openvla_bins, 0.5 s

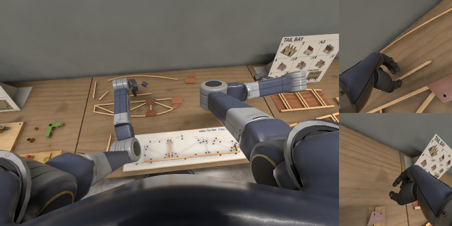R 476 -118 692, 0 45 89, 33 -84 43, 6, tips 15 32 124, 16 62 126, 6 44 75, -10 40 66, -21 39 60. L -224 -137 823, 0 45 89, 13 89 -45, 21, tips 15 -29 125, 24 -64 125, 6 -65 125, -10 -40 66, -22 -39 60. Base. Head -6 63. Camera 716, 0 -45 -89

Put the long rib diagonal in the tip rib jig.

128 128 128 128 128 128 16 128 128 128 128 128 128 128 128 128 128 128 128 128 128 128 129 132 136 128 128 128 57 128 128 128 128 128 128 128 128 128 128 128 128 128 128 128 128 128 128 128 128
